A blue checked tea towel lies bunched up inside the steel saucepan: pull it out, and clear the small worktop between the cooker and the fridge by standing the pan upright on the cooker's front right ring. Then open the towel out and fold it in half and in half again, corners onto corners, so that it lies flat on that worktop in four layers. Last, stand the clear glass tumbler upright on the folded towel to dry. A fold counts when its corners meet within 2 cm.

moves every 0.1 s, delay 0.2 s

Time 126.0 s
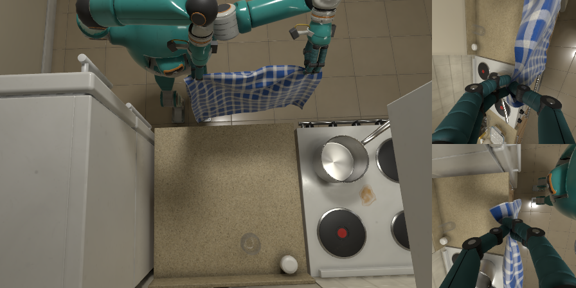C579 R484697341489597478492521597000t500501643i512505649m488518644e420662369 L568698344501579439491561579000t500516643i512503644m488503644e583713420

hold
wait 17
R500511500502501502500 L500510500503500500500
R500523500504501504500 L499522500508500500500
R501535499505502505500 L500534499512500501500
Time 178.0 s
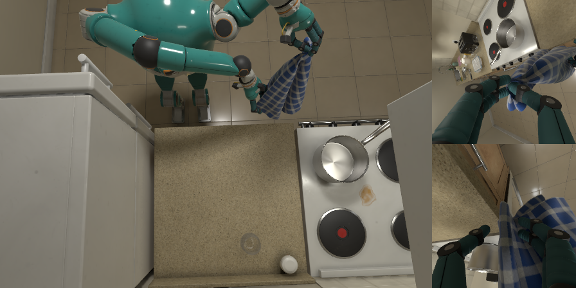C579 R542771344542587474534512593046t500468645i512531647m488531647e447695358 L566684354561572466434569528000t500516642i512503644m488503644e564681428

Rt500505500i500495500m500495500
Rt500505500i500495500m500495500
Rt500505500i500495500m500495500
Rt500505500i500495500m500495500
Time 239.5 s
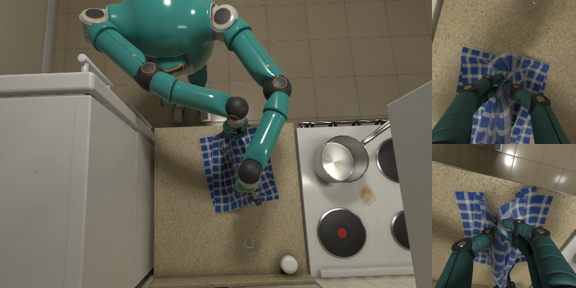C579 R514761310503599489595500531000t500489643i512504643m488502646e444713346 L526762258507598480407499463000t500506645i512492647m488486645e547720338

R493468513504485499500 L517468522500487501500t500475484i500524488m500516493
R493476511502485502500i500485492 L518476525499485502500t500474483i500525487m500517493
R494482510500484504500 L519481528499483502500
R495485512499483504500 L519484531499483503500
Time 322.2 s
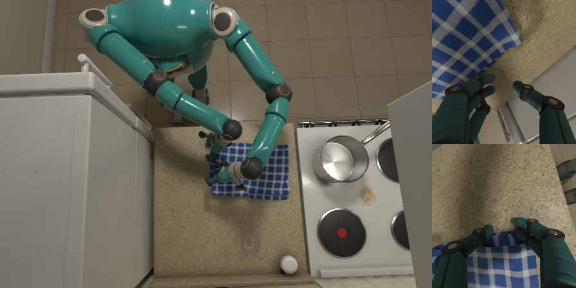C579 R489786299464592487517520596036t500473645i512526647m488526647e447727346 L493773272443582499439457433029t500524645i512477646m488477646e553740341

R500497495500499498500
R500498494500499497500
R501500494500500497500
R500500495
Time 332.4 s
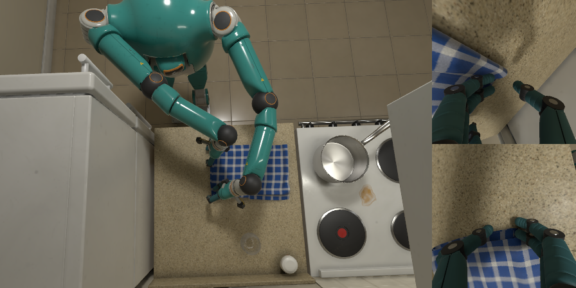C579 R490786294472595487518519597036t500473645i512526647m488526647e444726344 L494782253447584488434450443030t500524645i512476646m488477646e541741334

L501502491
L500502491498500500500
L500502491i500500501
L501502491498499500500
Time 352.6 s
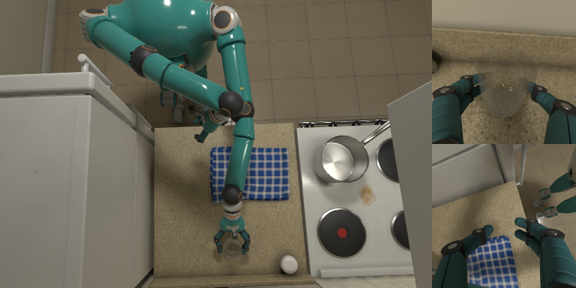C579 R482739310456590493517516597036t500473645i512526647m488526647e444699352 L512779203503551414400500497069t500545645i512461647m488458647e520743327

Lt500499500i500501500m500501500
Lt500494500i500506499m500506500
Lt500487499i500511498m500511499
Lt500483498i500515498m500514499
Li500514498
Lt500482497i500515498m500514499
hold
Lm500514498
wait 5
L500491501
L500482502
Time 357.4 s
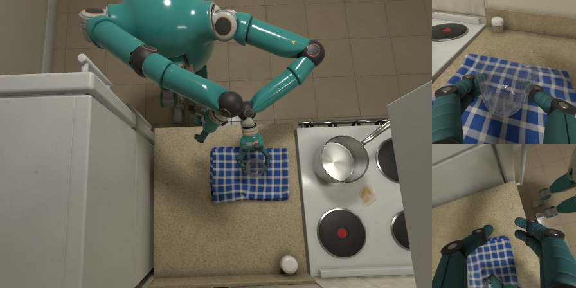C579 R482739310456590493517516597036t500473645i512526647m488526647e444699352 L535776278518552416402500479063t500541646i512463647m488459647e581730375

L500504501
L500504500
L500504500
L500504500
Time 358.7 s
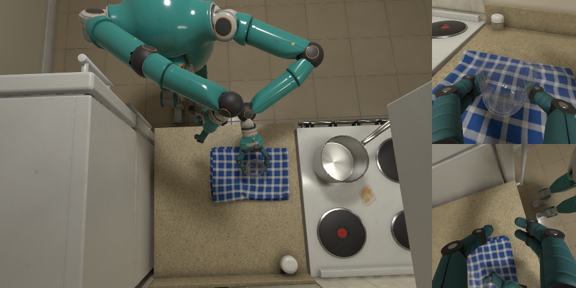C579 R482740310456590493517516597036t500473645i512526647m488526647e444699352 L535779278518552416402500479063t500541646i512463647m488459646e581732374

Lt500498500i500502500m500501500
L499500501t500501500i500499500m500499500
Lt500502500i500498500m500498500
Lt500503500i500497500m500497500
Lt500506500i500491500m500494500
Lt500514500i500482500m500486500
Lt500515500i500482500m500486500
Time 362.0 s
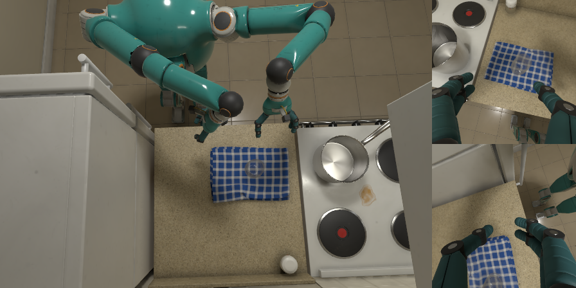C579 R482740310456590493517516597036t500473645i512526647m488526647e444699352 L548733306510585448402500480101t500560646i512441646m488441647e582707395

L500500500
hold
hold
hold
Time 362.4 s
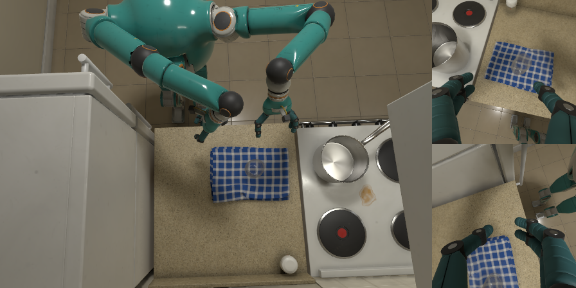C579 R482739310456590493517516597036t500473645i512526647m488526647e444699352 L548733306511585448402500480101t500560646i512441646m488441647e582707395

hold
hold
hold
hold
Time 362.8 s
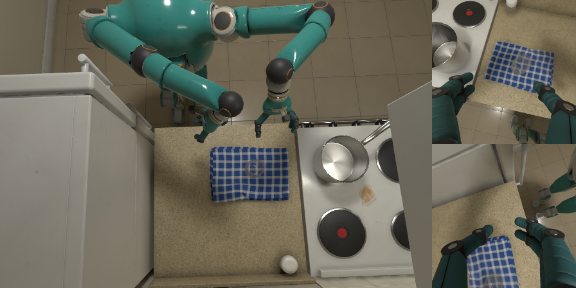C579 R482739310456590493517516597036t500473645i512526647m488526647e444699352 L548733306511585448402500479101t500560646i512441646m488441647e582707395

done
